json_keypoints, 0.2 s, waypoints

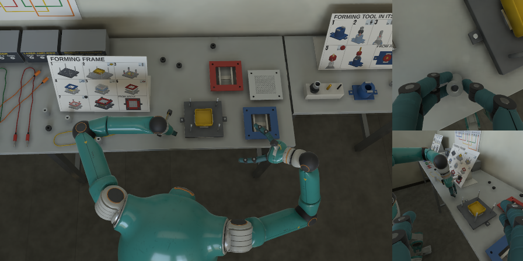R 397 -217 320, 23 87 -45, 97 -23 4, 126, tips 0 -75 146, 12 74 147, -12 74 147. L 465 138 46, 26 -6 -96, -23 -97 0, 12, tips 0 14 145, 12 -16 146, -12 -16 147. Base. Camera -107 -57 1784, 33 4 -94, 22 -97 4
{"right": {"points": [370.1, -320.8, 373.3, 326.5, -199.9, 316.6, 468.4, -233.9, 322.9], "thumb": [0.0, -74.9, 145.6], "index": [11.5, 73.6, 146.7], "middle": [-11.5, 73.6, 146.7]}, "left": {"points": [433.6, 145.7, 161.4, 461.6, 122.2, 45.9, 469.1, 153.7, 45.9], "thumb": [0.0, 13.8, 145.2], "index": [11.5, -15.7, 146.2], "middle": [-11.5, -15.6, 146.6]}, "base": [0.0, 0.0, 0.000]}

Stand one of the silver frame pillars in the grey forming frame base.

{"right": {"points": [369.9, -320.9, 373.5, 326.3, -200.0, 316.8, 468.2, -234.1, 323.1]}, "left": {"points": [444.3, 140.3, 192.3, 473.5, 122.6, 76.9, 478.4, 142.2, 76.9], "thumb": [0.0, 4.0, 141.4], "index": [11.5, -7.7, 143.2], "middle": [-11.5, -7.1, 143.8]}}
